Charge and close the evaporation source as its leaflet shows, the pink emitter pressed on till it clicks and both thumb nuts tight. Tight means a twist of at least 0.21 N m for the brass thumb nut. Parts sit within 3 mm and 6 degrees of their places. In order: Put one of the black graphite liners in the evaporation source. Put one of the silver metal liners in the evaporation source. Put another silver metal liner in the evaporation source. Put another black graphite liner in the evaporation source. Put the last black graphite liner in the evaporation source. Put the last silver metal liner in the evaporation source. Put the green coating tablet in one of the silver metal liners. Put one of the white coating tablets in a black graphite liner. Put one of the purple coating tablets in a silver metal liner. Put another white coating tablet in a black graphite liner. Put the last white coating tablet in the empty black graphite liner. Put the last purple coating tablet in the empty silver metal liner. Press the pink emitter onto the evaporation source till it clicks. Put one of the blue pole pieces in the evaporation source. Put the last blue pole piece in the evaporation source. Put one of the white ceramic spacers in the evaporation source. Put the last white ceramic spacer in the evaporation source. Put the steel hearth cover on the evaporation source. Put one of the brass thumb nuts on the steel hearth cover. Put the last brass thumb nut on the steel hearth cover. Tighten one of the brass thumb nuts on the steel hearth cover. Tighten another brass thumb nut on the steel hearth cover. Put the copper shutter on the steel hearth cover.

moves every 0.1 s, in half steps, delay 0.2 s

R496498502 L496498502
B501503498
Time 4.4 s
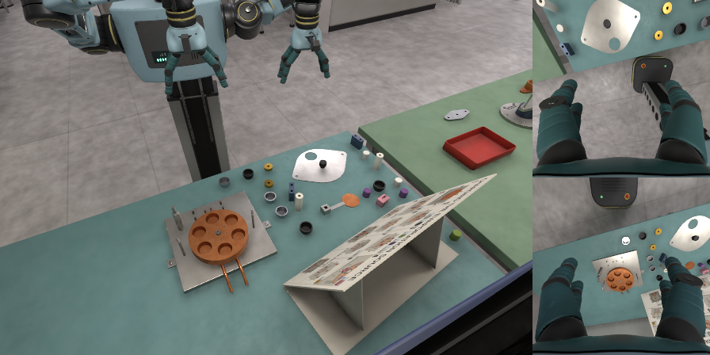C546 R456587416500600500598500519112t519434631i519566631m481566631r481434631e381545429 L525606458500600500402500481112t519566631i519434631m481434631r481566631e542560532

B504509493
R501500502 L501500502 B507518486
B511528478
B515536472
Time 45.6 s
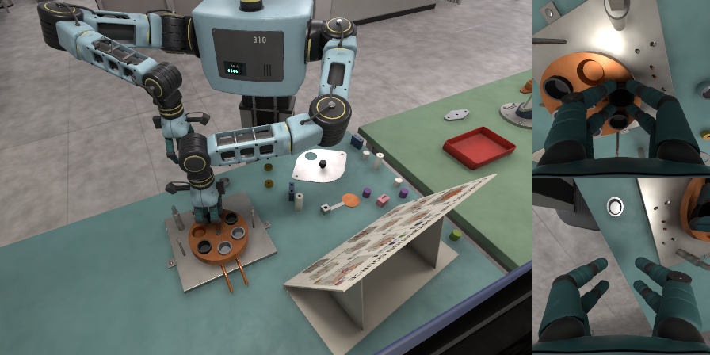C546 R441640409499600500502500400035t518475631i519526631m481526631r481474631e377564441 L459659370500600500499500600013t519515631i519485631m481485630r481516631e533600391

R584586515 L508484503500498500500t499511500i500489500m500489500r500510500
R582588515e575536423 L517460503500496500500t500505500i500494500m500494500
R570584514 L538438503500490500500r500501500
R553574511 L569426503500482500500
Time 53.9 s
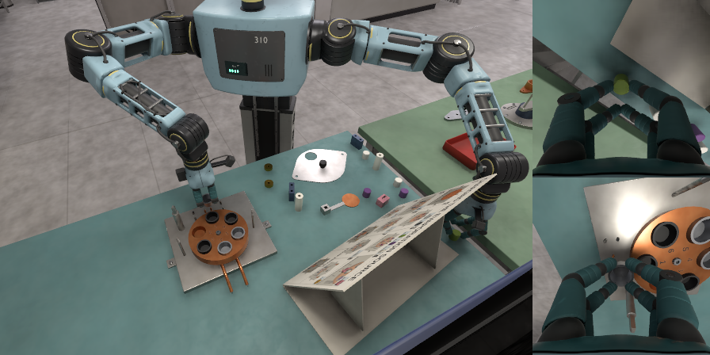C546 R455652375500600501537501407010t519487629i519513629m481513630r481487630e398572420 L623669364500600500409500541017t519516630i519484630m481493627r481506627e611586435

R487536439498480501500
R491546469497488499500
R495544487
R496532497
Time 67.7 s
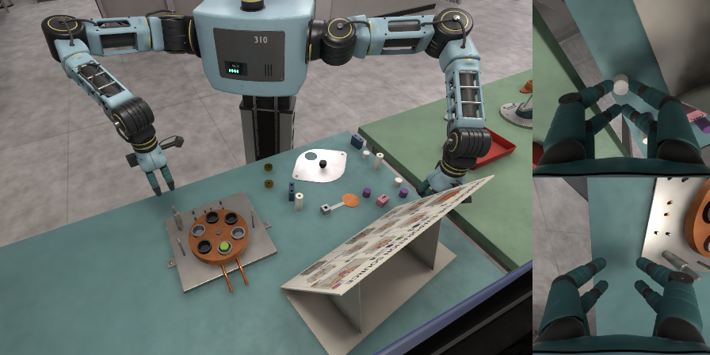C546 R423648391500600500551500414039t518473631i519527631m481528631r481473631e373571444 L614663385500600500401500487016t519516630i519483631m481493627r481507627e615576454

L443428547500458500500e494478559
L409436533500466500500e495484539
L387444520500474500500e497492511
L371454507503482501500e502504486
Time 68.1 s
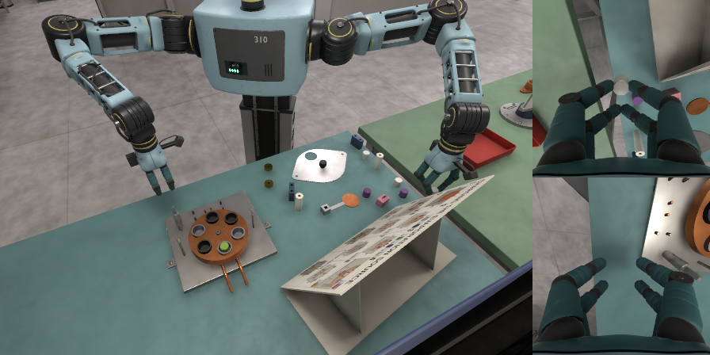C546 R423648391500600500551500414039t518473631i519527631m481528631r481473631e373571444 L604652392501600499406500465016t519516630i519483631m481493627r481507627e614572464

L362462498503488501500e506512468
L360470493e507520447
L359476487e504528424
L358480485501500502500e500536408
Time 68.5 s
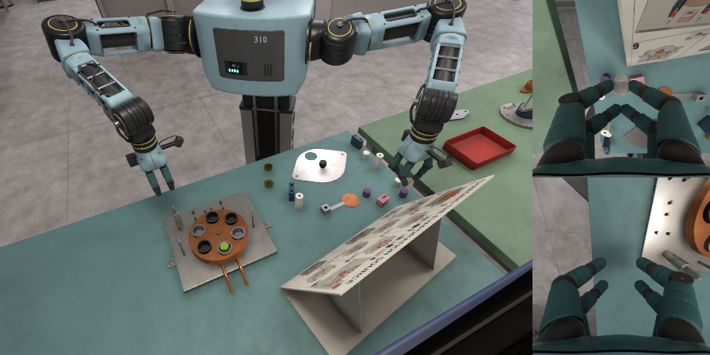C546 R423648391500600500551500414039t518473631i519527631m481528631r481473631e373571444 L586647391501600500409501459016t519516630i519483631m481493627r481507627e614573460

L358482481499504503500
L358484481
L358486481499506503500
L358486481501506502500e460556368
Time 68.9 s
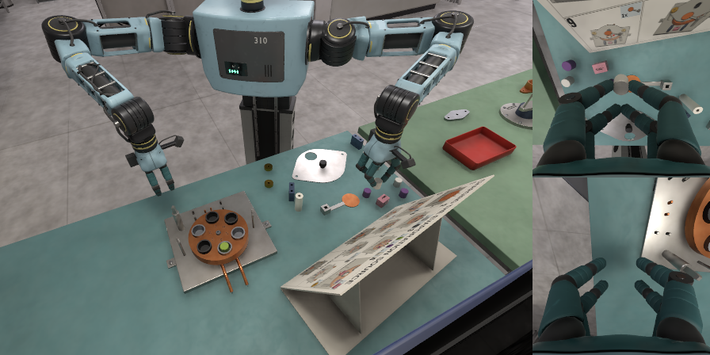C546 R423648391500600500551500414039t518473631i519527631m481528631r481473631e373571444 L563644388501600500409501460016t519516630i519483631m481493627r481507627e614580444

L358486478500506500500e444550364
L358486478498506501500e425546366
L359486480498508501500
L358488481498508501500
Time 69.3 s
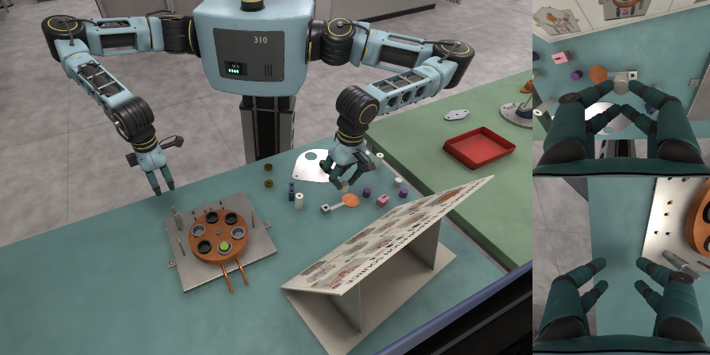C546 R423648391500600500551500414039t518473631i519527631m481528631r481473631e373571444 L540642384501600500407501462016t519516630i519483631m481493627r481507627e606588422

L358488481498508501500
L358490481498506501500
L359492482498506501500
L359496482499506503500
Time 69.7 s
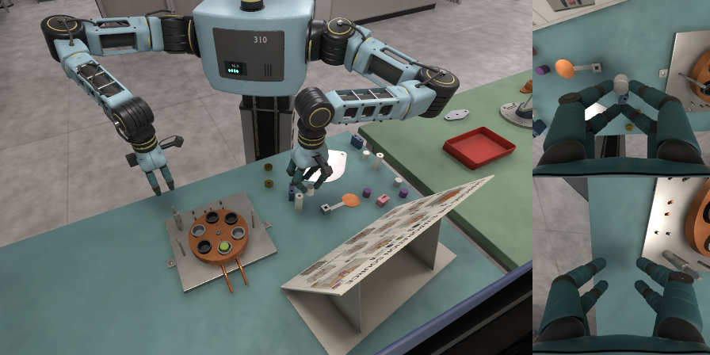C546 R423648391500600500551500414039t518473631i519527631m481528631r481473631e373571444 L517640380501600500406501466016t519516630i519483631m481493627r481507627e589594404

L359502482499506503500
L360508481499506503500
L363518482498506501500
L370532483498506501500
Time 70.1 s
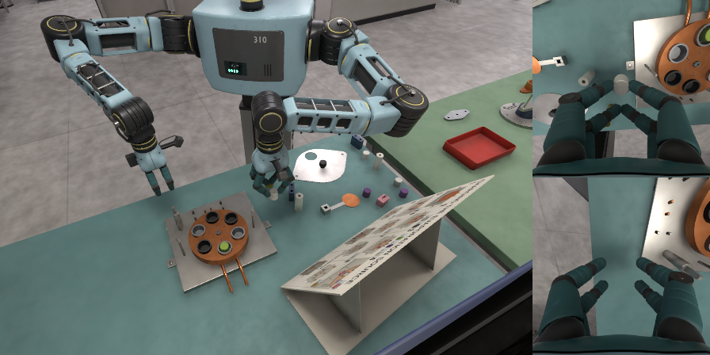C546 R423648391500600500551500414039t518473631i519527631m481528631r481473631e373571444 L494640377501600501405501469016t519516630i519483631m481493627r481507627e567597393

L384546485
L413558488497504504500
L444564492
L471564497
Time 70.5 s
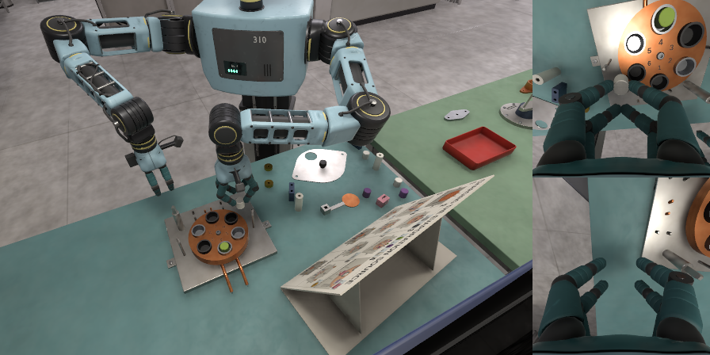C546 R423649391500600500551500414039t518473631i519527631m481528631r481473631e373571444 L474647374501600501404502472016t519516630i519483631m481493627r481507627e548599390

L490558498
L500538500
L504522498498500501500
L504508500i500514495m500503499r500497499
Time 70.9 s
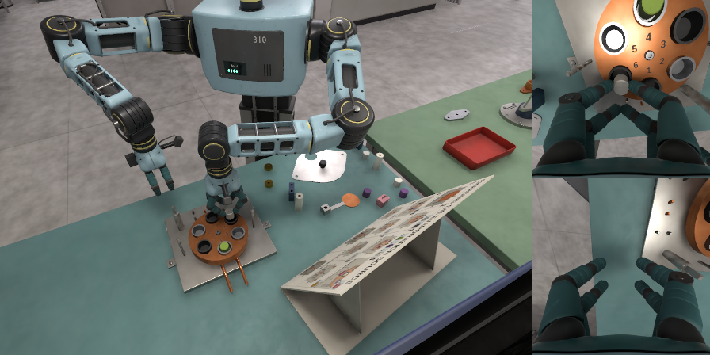C546 R423648391500600500551500414039t518473631i519527631m481528631r481473631e373571444 L470656374500600500404500473016t519516630i519483631m481493627r481507627e545602391

hold
hold
hold
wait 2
L503498501
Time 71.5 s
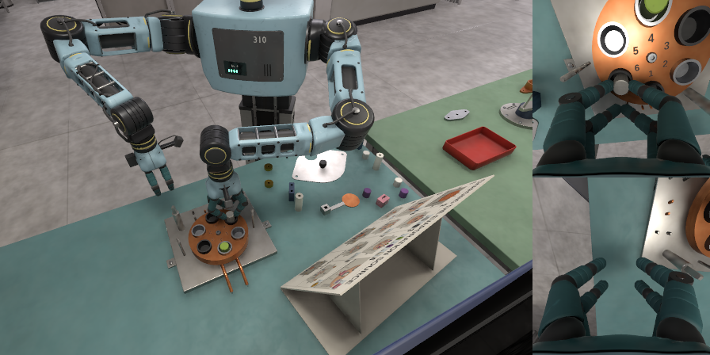C546 R423649391500600500551500414039t518473631i519527631m481528631r481473631e373571444 L471657373500600500404500473016t519516630i519483631m481493628r481507628e545603391

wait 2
L504500503t500496499i500507498m500501500r500499500
Lt500501500i500501500m500500499r500501500
Lt500502500i500498500m500498500r500502500
L503500501t500504500i500496500m500496500r500504500
Lt500510500i500489500m500486502r500514502
L503492501t500510500m500484502r500516502
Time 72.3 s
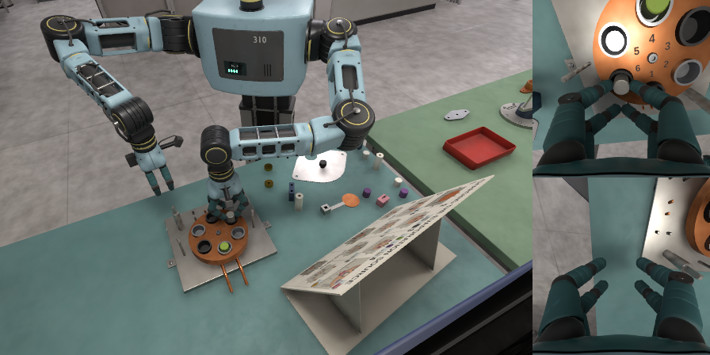C546 R423649391500600500551500414039t518473631i519527631m481528631r481473631e373571444 L471657373500600500404500473022t519519631i519481631m481491628r481509628e545603391

L506468504500496500500t500506500i500494499m500486502r500514502
L513440504500492500500i500498500m500491502r500509502
L540416509500480500500m500494501
L569406512500468500500r500503501
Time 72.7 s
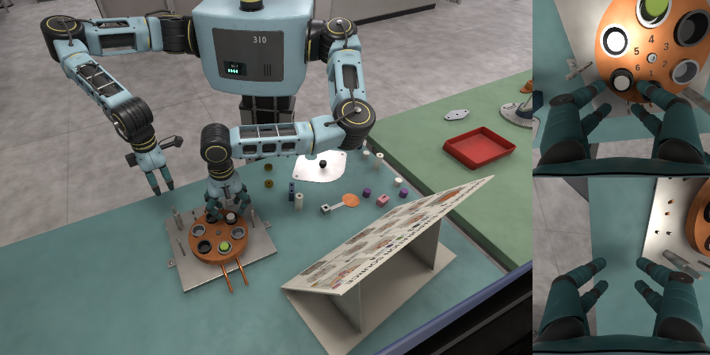C546 R423649391500600500551500414039t518473631i519527631m481528631r481473631e373571444 L472652374500600500405500470039t519528631i519472631m481475630r481525631e546601390

L601416518500454500500r500502500
L624436522502442499500
L638458524502436499500
L645476525502432499500
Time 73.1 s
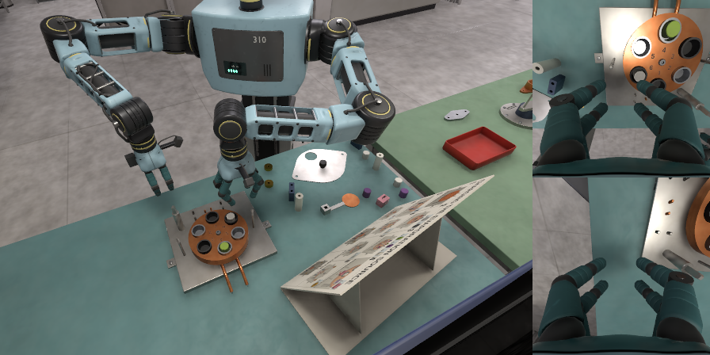C546 R423649391500600500551500414039t518473631i519527631m481528631r481473631e373571444 L487639376499600499415499447039t519528631i519472631m481472631r481528631e559597391

L648492526504430498500
L649502527503430496500
L649508527503430496500
L649512527501428497500
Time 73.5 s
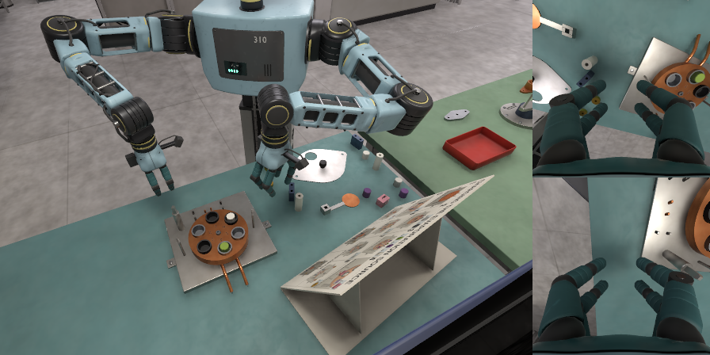C546 R423648391500600500551500414039t518473631i519527631m481528631r481473631e373571444 L508637379499600499438499422039t519528631i519472631m481472631r481528631e581596399

L649516527502428499500
L647518528502428499500
L646520527502430499500
L646520527501430497500
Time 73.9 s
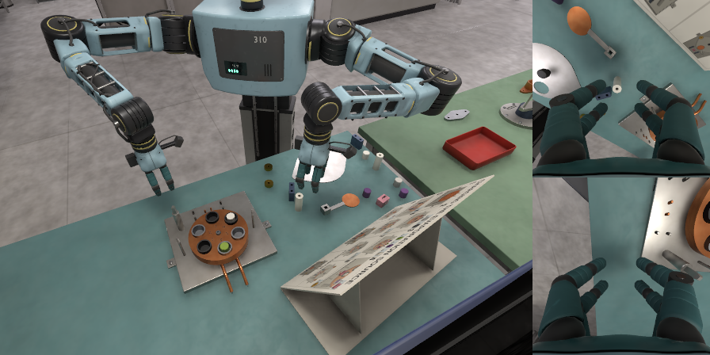C546 R423648391500600500551500414039t518473631i519527631m481528631r481473631e373571444 L531640383499600499473499404039t519528631i519472631m481472631r481528631e601592416

L646522527501430497500
L646522527501430497500
L644524527502430499500e530440624
L643528526502430499500e517446613
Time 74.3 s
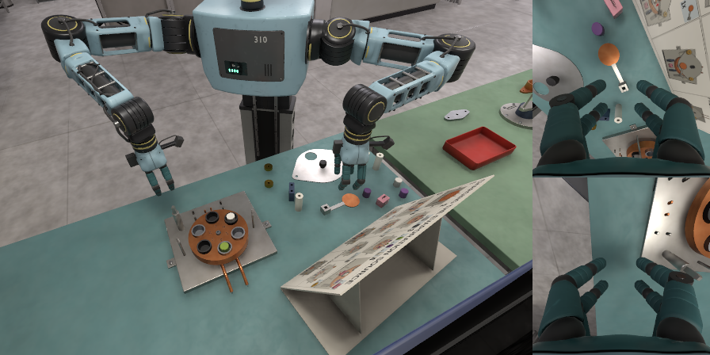C546 R423648391500600500551500414039t518473631i519527631m481528631r481473631e373571444 L555643387499600499512499401039t519528631i519472631m481472631r481528631e612582438

L642536527502430499500e506450600
L637544527500432500500e498460580
L630556526499438498500
L619568522499446498500
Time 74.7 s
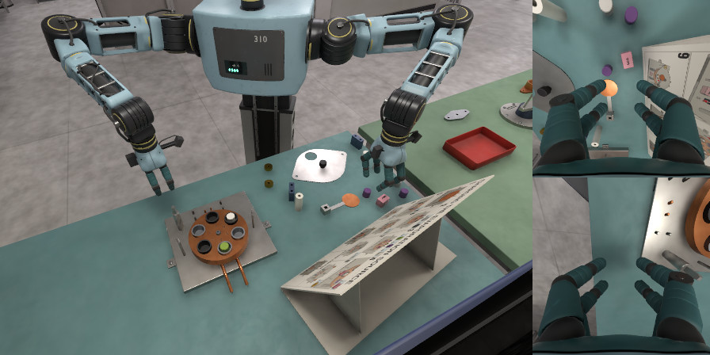C546 R423648391500600500551500414039t518473631i519527631m481528631r481473631e373571444 L581650391499600500553501415039t519528631i519472631m481472631r481528631e614573455

L590576519501460497500
L560572512501474497500
L530552507499486498500
hold
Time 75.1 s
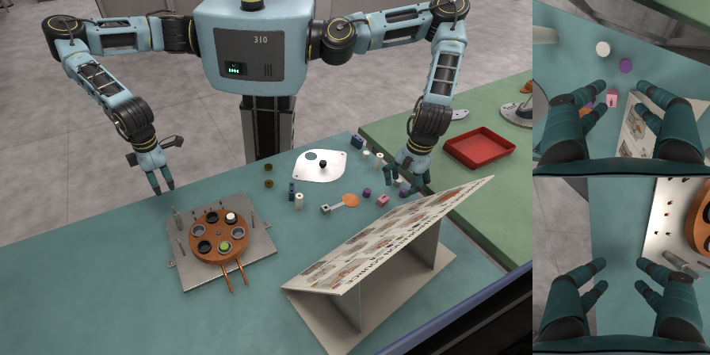C546 R423648391500600500551500414039t518473631i519527631m481528631r481473631e373571444 L595662394499600501570501429039t519528631i519472631m481472631r481528631e614571459

hold
L500500504499500498500
hold
hold
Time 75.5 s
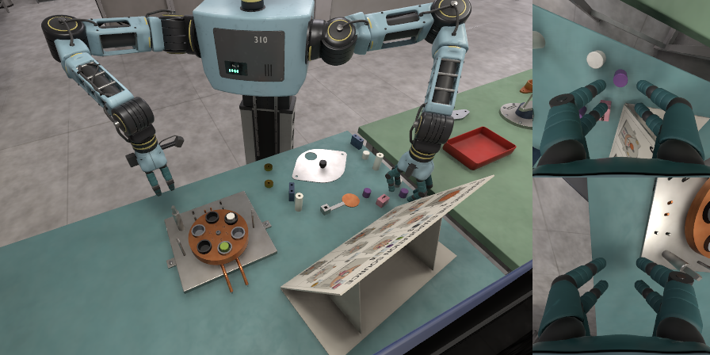C546 R423648391500600500551500414039t518473631i519527631m481528631r481473631e373571444 L596664394500600500572500430039t519528631i519472631m481472631r481528631e614571458

L498500501
L498502501t500495500i500506500m500505500r500494500
L496518502t500488500i500512500m500511500r500488500
L496534502i500512500m500511500r500488500
L497532504t500499500i500504499m500503500r500497499
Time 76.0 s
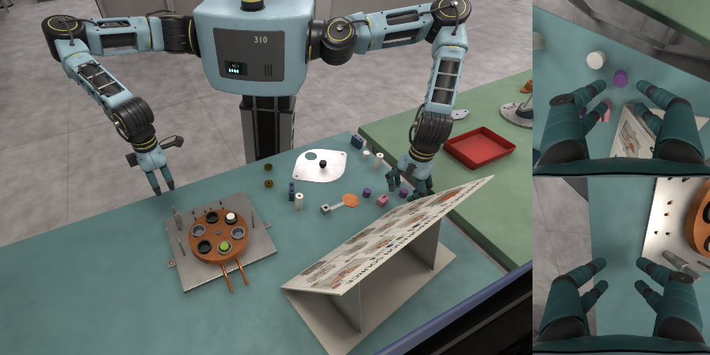C546 R423648391500600500551500414039t518473631i519527631m481528631r481473631e373571444 L596665394500600500572500430029t519523631i519477631m481476631r481523631e614572458

Lt500495498i500509497m500508498r500491497
Lt500499500i500503499m500501500r500498500
Lt500494499i500508498m500506499r500493499
Lt500491497i500514495m500510496r500490496
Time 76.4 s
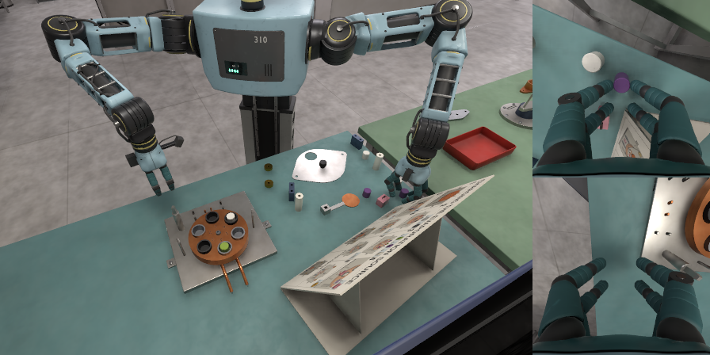C546 R423648391500600500551500414039t518473631i519527631m481528631r481473631e373571444 L596669394500600500572500430018t519518630i519483631m481484630r481515630e614573456

Lt500489496i500517494m500513495r500487495
Li500516494
Li500516494
Lt500489496
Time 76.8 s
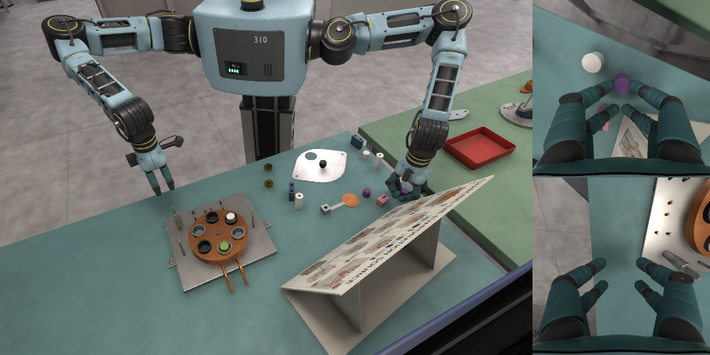C546 R423648391500600500551500414039t518473631i519527631m481528631r481473631e373571444 L596669394500600500572500430016t519517630i519484631m481493627r481505627e614573456

hold
L498488501
L498466501500506500500
L493432499499516498500
L486400494499532498500
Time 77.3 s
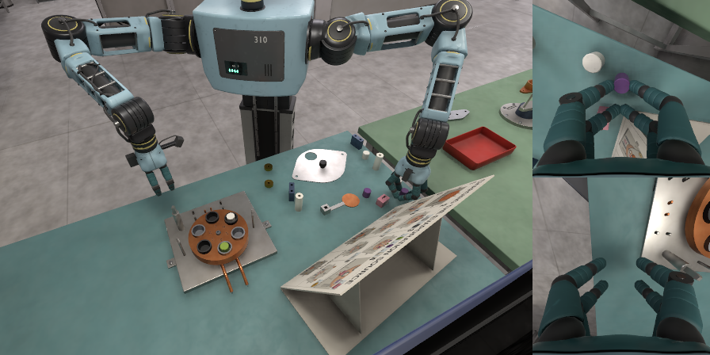C546 R423648391500600500551500414039t518473631i519527631m481528631r481473631e373571444 L596666394500600500570500429016t519517630i519484631m481493627r481505627e614572457

L471382488500550500500e498492526
L453376479500570500500
L434384468502584499500
L413402457502592499500
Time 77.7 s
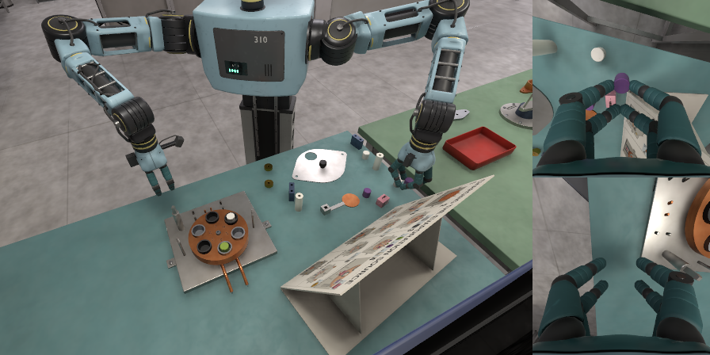C546 R423648391500600500551500414039t518473631i519527631m481528631r481473631e373571444 L592651392500600499552499415016t519517630i519484631m481493627r481505627e614570461

L397424447502596499500
L384448440500598500500
L376466437501600502500
L370480438501600502500
